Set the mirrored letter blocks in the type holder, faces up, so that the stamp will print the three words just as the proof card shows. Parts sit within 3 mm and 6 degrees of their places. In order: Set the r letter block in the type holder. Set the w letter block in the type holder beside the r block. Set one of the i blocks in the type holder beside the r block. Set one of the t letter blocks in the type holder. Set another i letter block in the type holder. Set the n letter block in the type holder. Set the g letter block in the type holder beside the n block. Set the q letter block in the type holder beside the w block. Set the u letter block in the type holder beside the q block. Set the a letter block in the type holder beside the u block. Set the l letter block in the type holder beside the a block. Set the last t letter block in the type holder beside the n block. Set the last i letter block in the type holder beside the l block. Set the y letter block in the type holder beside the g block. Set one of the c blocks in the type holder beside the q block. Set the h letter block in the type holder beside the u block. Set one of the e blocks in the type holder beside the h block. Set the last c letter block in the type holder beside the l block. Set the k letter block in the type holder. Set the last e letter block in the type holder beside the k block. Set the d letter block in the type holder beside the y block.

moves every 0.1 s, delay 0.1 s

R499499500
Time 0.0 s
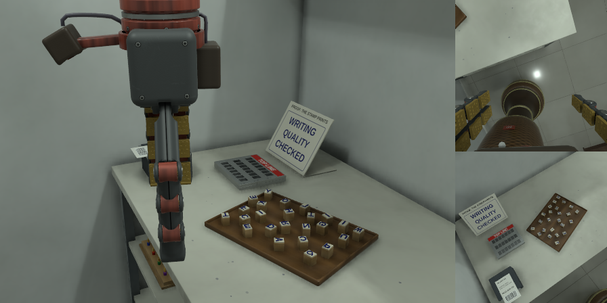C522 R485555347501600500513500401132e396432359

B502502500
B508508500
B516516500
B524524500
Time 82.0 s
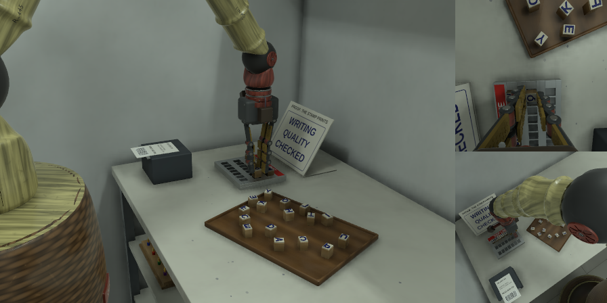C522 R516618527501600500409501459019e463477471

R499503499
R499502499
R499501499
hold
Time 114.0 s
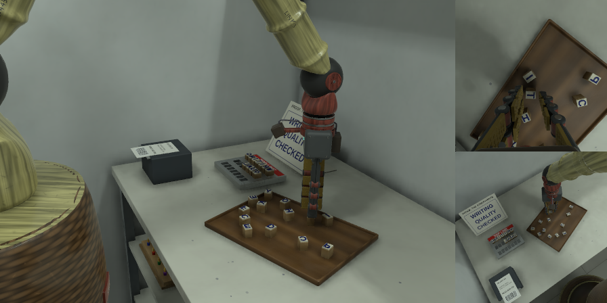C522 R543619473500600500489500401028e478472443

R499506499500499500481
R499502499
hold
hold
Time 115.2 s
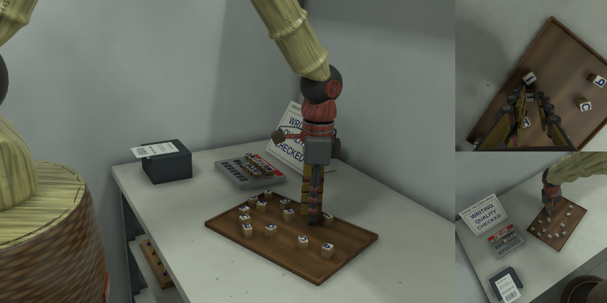C522 R543622473500600500490500401019e479474443

R498475502500498500500
R495464507500494500500
R490461518500486500500
R484468531500475500500
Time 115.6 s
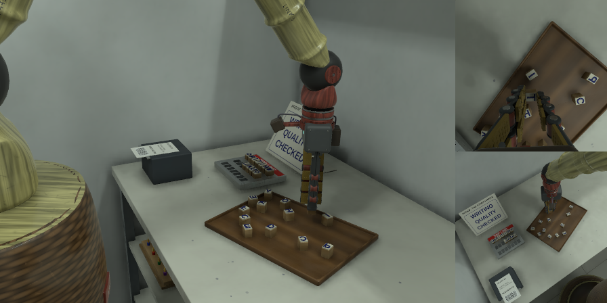C522 R542613474501600500493500400019e476469443

R479479541500467501500
R477487546500464501500
R477493547500463501500
R477496547501462500500
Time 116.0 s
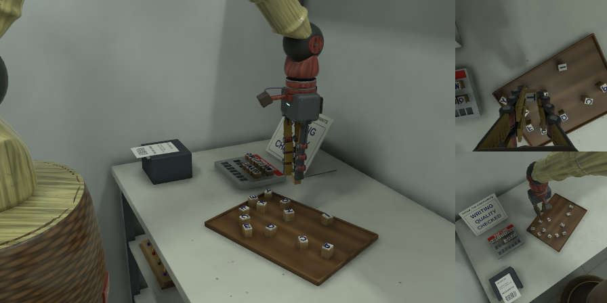C522 R534604490500600499536499407019e468464449

R476498546501462500500
R476498546501462501500
R476498546501462501500
R476498547501462501500
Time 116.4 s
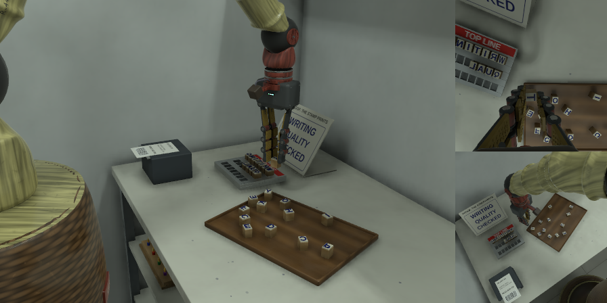C522 R525603511500600499580499440019e463465459

R476498546501463500500
R477500544501464500500
R479502542501466500500
R480504538501469501500
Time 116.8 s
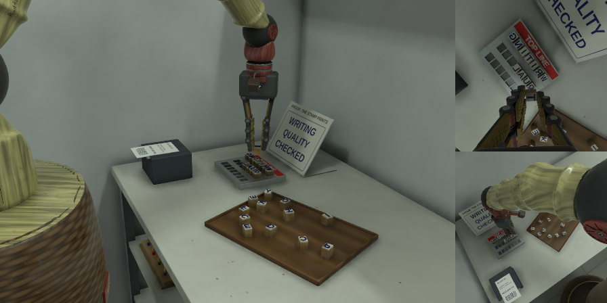C522 R515603531500600499600500490019e459469470

R483506534501473500500
R485510528501477500500
R488513521501482500500
R492515513501488500500
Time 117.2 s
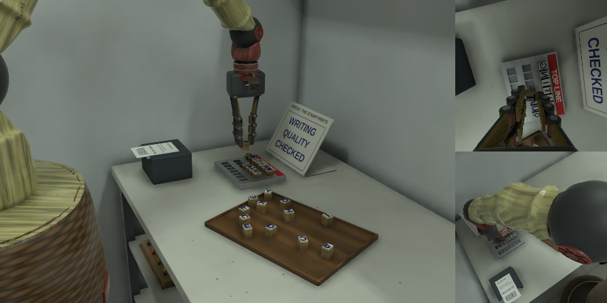C522 R508607546500600499595500531019e456475478

R496515506501494500500
R498512501
R499507499
hold
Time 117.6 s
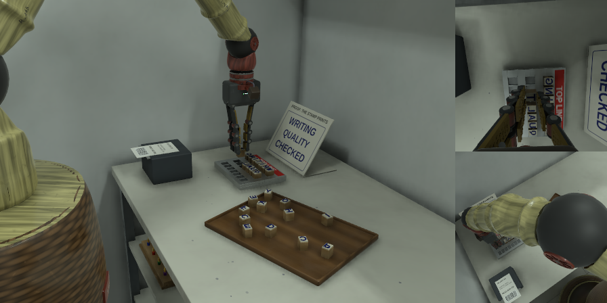C522 R506614550500600500591500541019e457480482

hold
R499498499
hold
R499499499
R498501498500499500500
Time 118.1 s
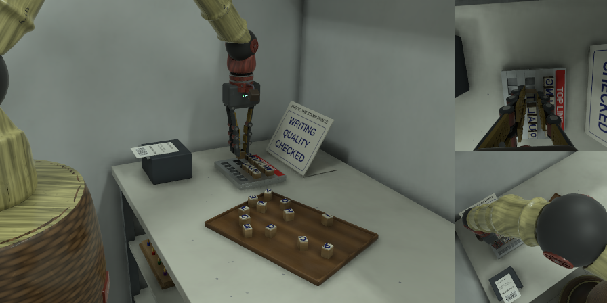C522 R506615550500600500591500541019e457481482

R498503498
R498504498500499500500
R499504499
R499504499
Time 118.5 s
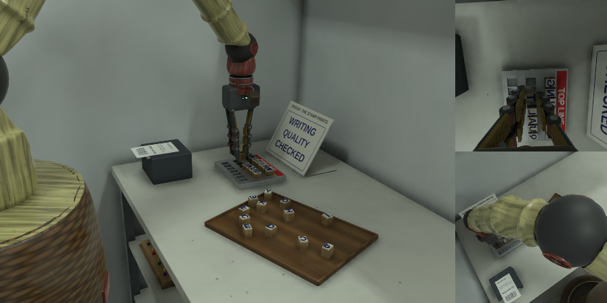C522 R505616550500600500591500542019e457481483

R499503499
R499503499
R499503499
R499503499
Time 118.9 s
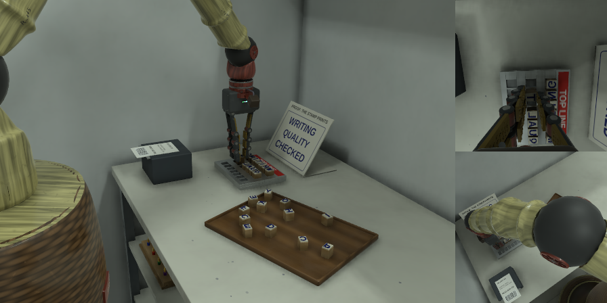C522 R505619550500600500590500543019e457483483

R499502499
R499502499
R499501499
hold
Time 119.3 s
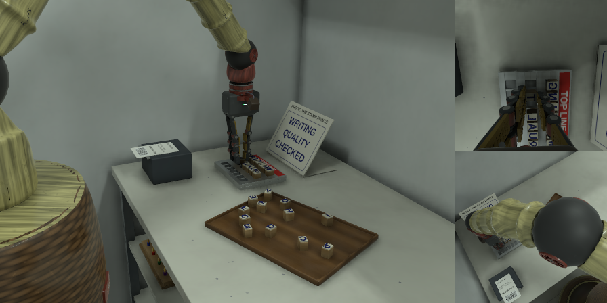C522 R505621550500600500591500542019e458484484

hold
R499500499500500500514
R499500499500500500505
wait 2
R499499498
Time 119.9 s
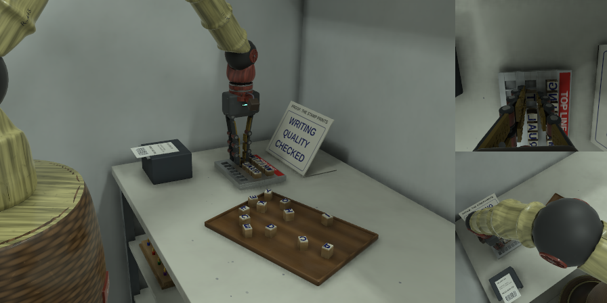C522 R505621550500600500591500542021e458484484

hold
R499493498
R499486499
R501476496501502500504
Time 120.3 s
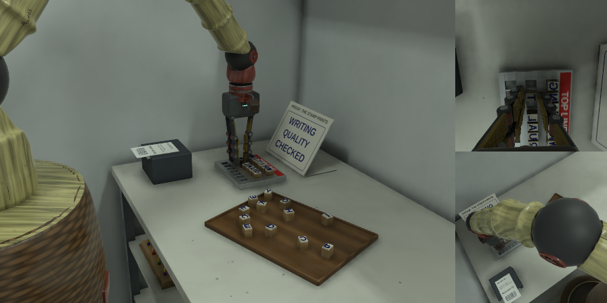C522 R505621550500600499591500543024e458484484

R506467488501506500500
R513465476500513500500
R521472464500520500500
R525482456500524500500
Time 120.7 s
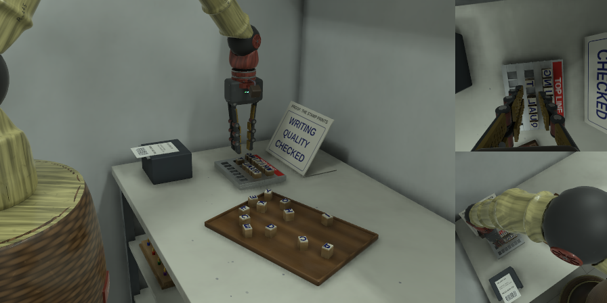C522 R508609545500600500594500534028e457476478

R527489452499526500500
R528493452499527500500
R527496452499527500500
R527497452499527500500
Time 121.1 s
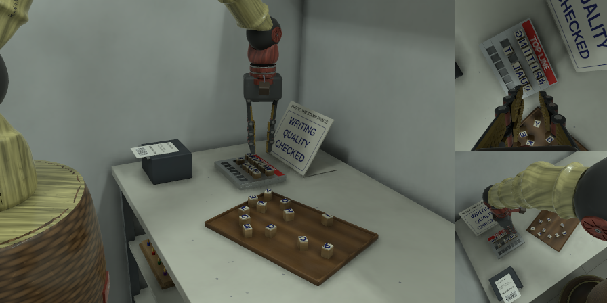C522 R520604526500600501600500497028e462469467

R527498451499527500500
R527498452500527499500
R527499452500527499500
R526499453499526500500
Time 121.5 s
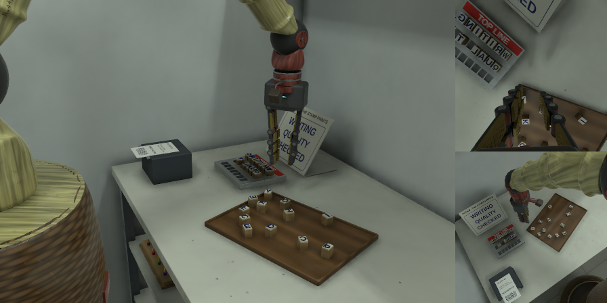C522 R532604506500600501591500459028e467467457

R526500455499525500500
R524503458499524499500
R522506461499522499500
R519508465500519500500
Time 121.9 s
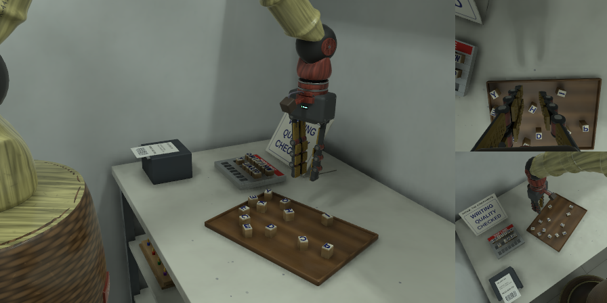C522 R543605487500600500569500428028e473467447

R516512470500516500500
R513516476499513499500
R508519484499509499500
R503518491500505499500
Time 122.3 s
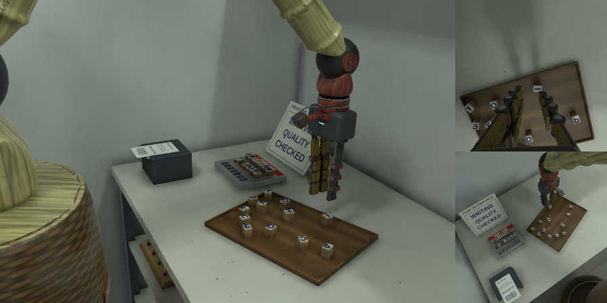C522 R551611474500600500550500413028e479471442

R500513496
R499508498
hold
R499499499500500500500
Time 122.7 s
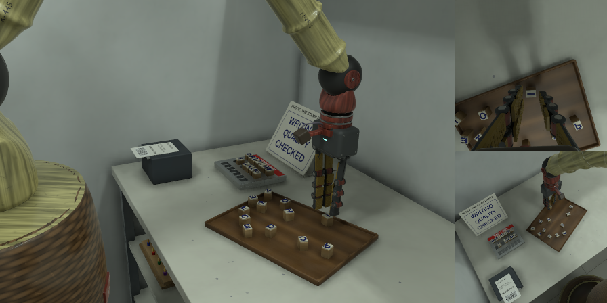C522 R552618472500600500546500411028e482475442

hold
hold
R500502499
R500506499
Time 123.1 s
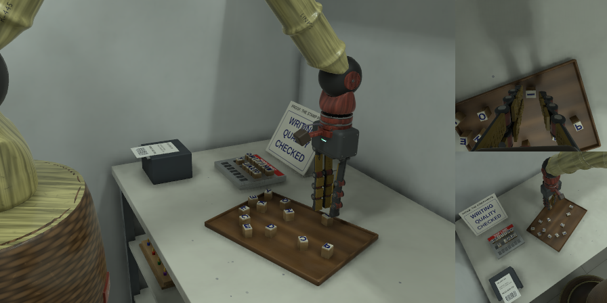C522 R552618472500600500546500411028e482475442

R499509499
R499507499500500500481
R499504499
hold
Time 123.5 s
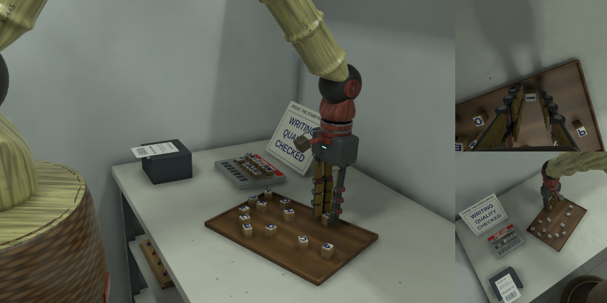C522 R552622472500600500546500411028e484478443

hold
hold
hold
hold
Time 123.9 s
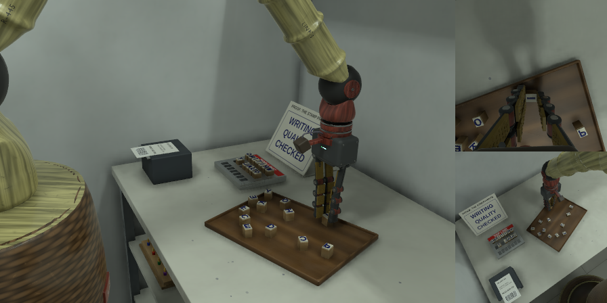C522 R552622472500600500546500411020e484478443

hold
R499496499
R499489499
R498480500
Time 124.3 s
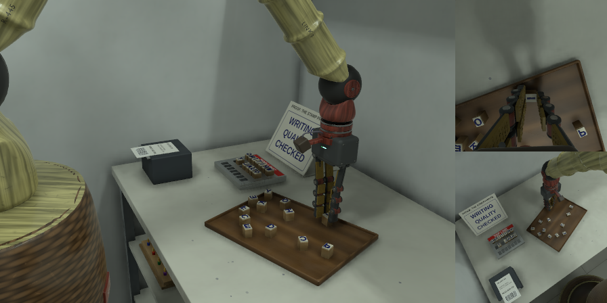C522 R552621472500600500546500411019e484478443

R495469505500497500500
R491463512500492500500
R484465525500484500500
R477474536500478501500
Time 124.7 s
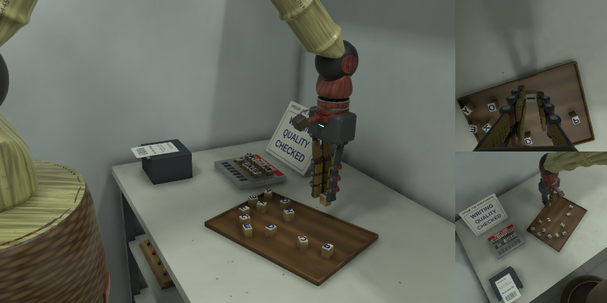C522 R550609476501600500553500415019e479471442

R474484542500475501500
R473490544500473501500
R472495544500472500500
R472496544501473500500
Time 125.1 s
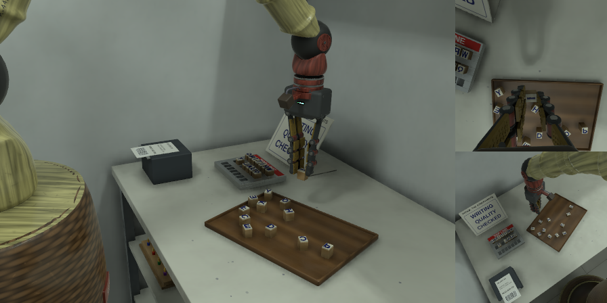C522 R539603494500600499580499440019e471466450

R472497544501473500500
R472497544501473500500
R472498544500473500500
R472499544500473499500
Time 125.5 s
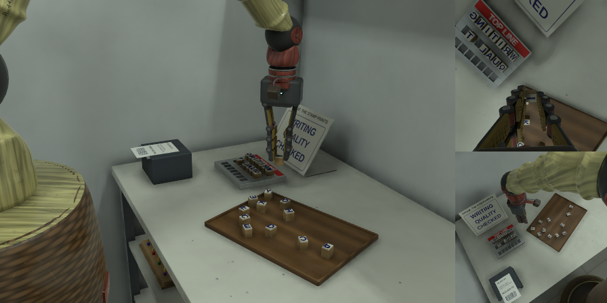C522 R527603513501600499597499476019e465467459

R472501542501474499500
R474501540501475499500
R476502536501477499500
R478505533501479499500
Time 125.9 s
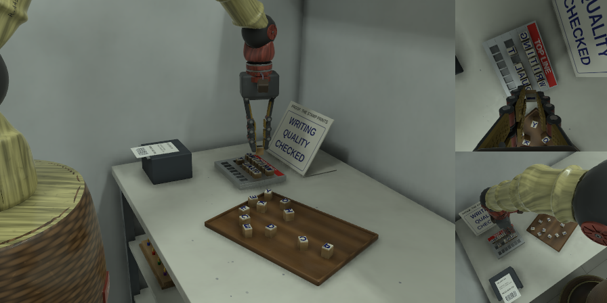C522 R516604532503600499599497514019e459469469

R480509529501482499500
R483511524501485499500
R488515516502489499500
R494515509502494499500
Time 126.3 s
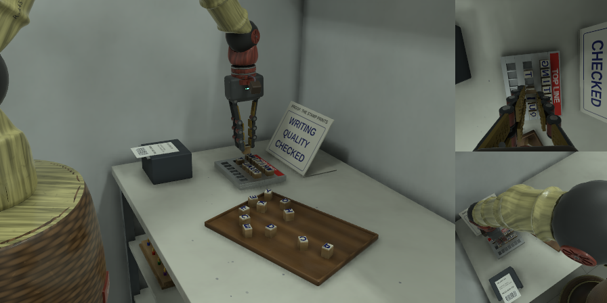C522 R508609544504600501592496538019e455473476

R497514502
R498509499
R499504499
hold
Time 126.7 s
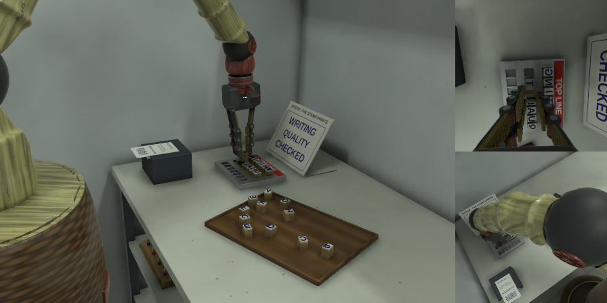C522 R507614545505600502591495541019e456477479

R499498499
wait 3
R499499498500499500500
R498501498500498500500
R498503498500498500500
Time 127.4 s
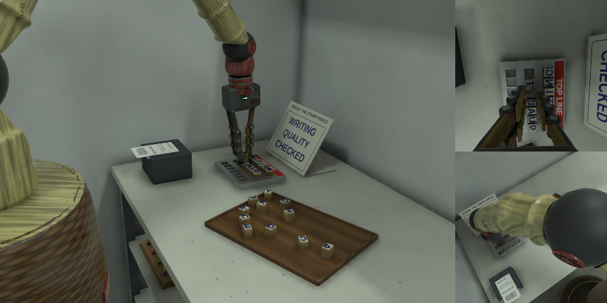C522 R507615545505600502591495542019e456477479

R498504499
R499504499
R499504499
R500503499
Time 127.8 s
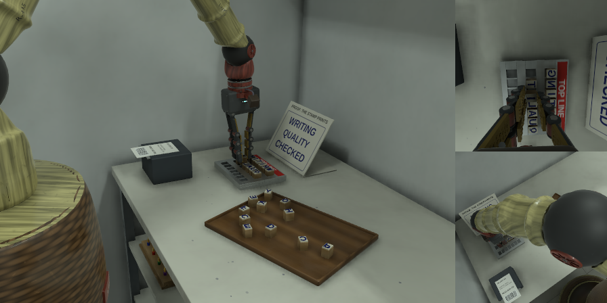C522 R507617545505600502590495543019e456478480

R500503499
R500503499
R499502499500500501500
R500502499499500502500
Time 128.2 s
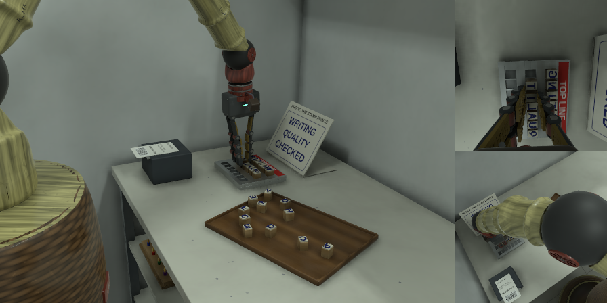C522 R507619545505600502590495543019e457480480

R500502499498500503500
R500502499499500503500
hold
R499499499500500501500
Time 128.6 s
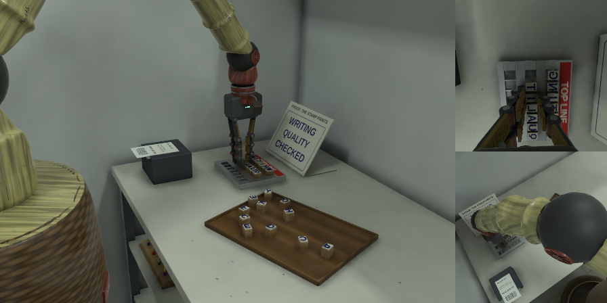C522 R507621545501600500590499543019e459482481

hold
hold
R499499499500500500514
R499499499500500500505
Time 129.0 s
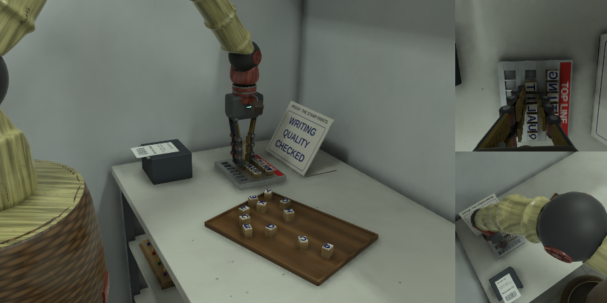C522 R507621545500600500590500543019e459483481

hold
hold
hold
hold
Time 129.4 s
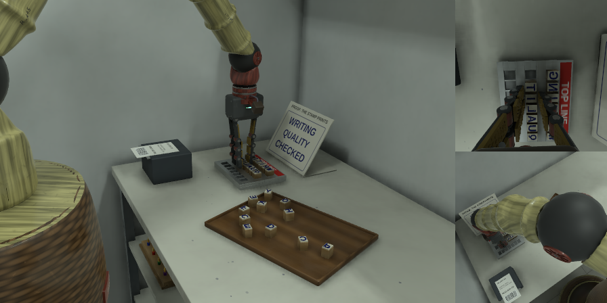C522 R507621545500600500590500543024e459483482

R499494499
R499485499
R501476495500498499504
R504470486500493499500
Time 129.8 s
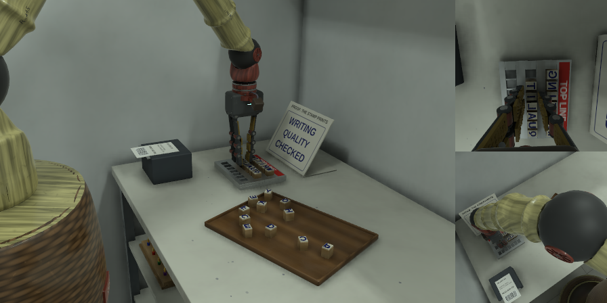C522 R507618545500600500590500543024e459482481

R507471476500488500500
R509480468500483501500
R511491464500481501500
R511497463500480500500
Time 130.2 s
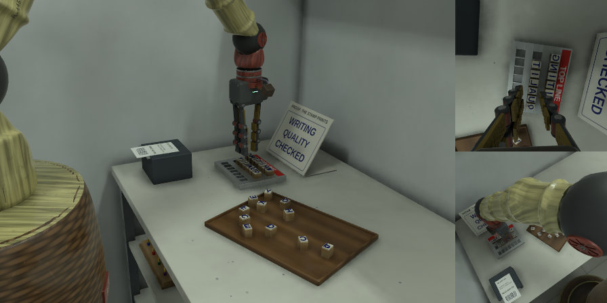C522 R511608535500600500580500560028e458473474

R511498464500480500500
R511498463499481500500
R511498463499481500500
R511499463500480500500
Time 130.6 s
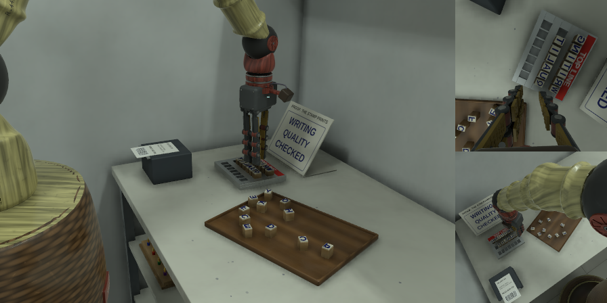C522 R516608520500600500559500580028e460468466

R510501465500481500500
R509505468500483500500
R507510473499486500500
R505515481499490499500
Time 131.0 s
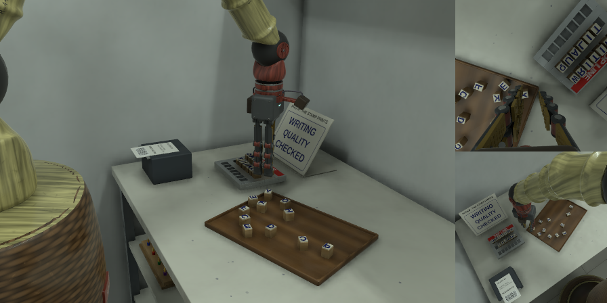C522 R521610506500600501536500593028e463466459

R503516489500495499500
R500514495500498500500
R499509498
hold
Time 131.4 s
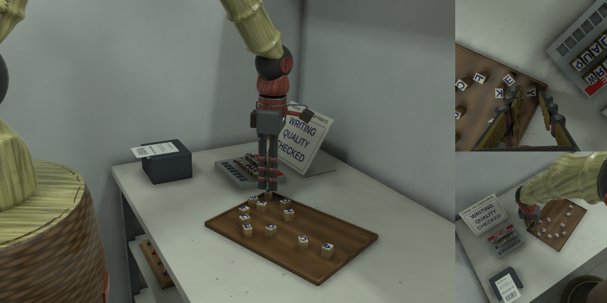C522 R522617502500600500529500596028e466470458

hold
hold
R499498499
R499500499
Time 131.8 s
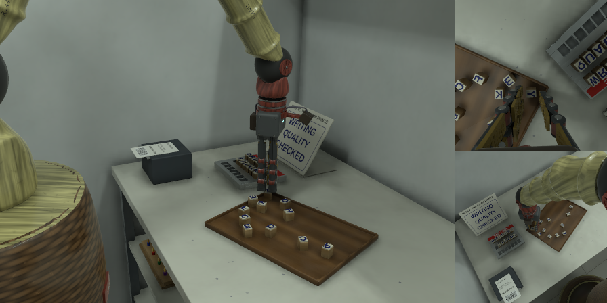C522 R522618502500600500529500596028e467470458

R500504499
R500507499
R499508499
R499506499
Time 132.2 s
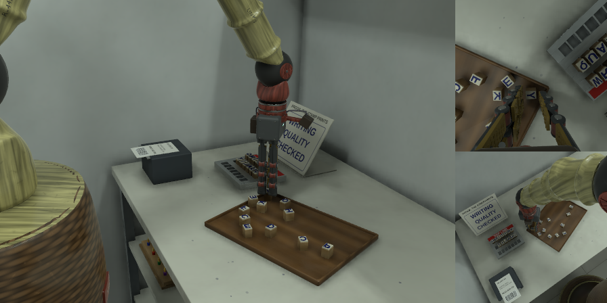C522 R522620502500600500529500596028e468472459

hold
hold
R499498499500499500481
hold
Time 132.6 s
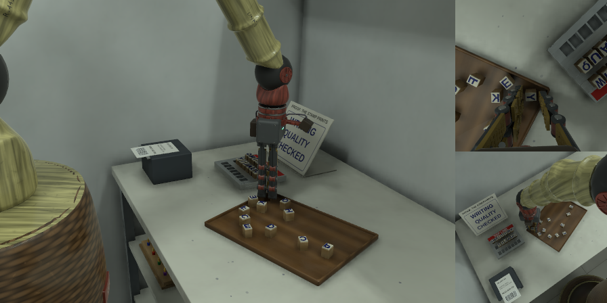C522 R522622502500600500529500596028e468473459

hold
hold
hold
hold
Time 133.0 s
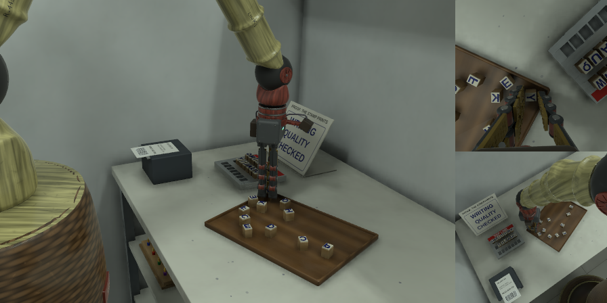C522 R522622502500600500529500596020e468473460

hold
hold
hold
R499491499
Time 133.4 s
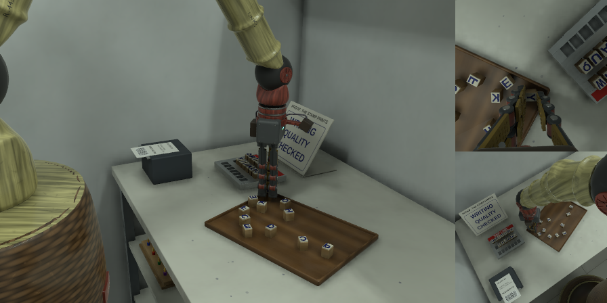C522 R522622502500600500529500596019e468473459

R499482500
R498469505500503499500
R495462511500506500500
R491465522500511500500
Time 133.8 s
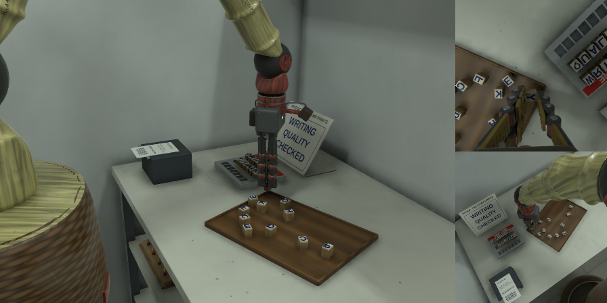C522 R522614504501600500531500595019e466469458

R487477532500515500500
R486489539500518500500
R486495540500519500500
R486497538500519500500
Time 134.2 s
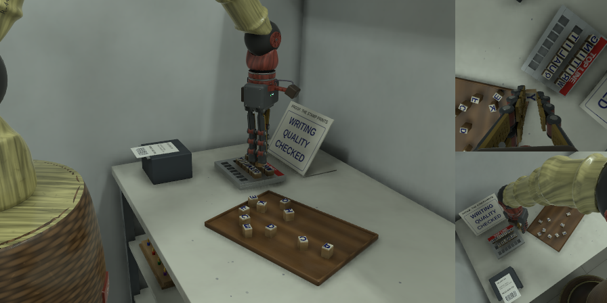C522 R517605518501600500552500586019e460466462

R485498537501519500500
R485497538502518500500
R485497538502518499500
R485499538502518498500
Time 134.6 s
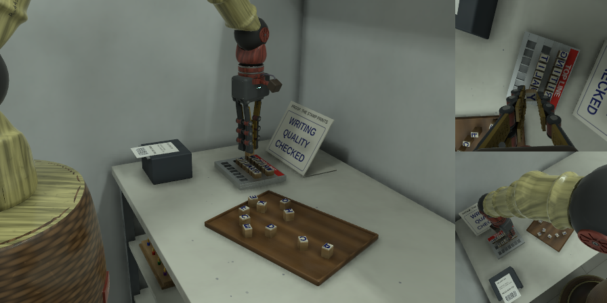C522 R511605535501600500573499568019e457469471

R485502536502518498500
R487504532502516499500
R489507527502513499500
R492512518501509499500
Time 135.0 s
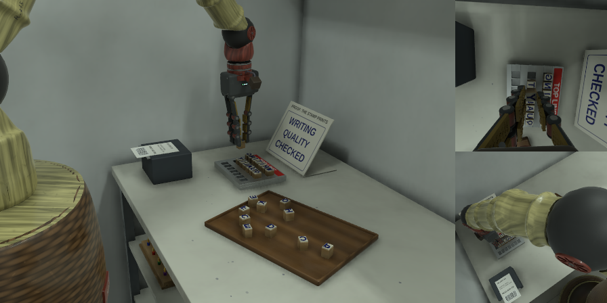C522 R505607549503600501588497548019e454474479

R494515511501506498500
R497514504
R498510500
R499505498
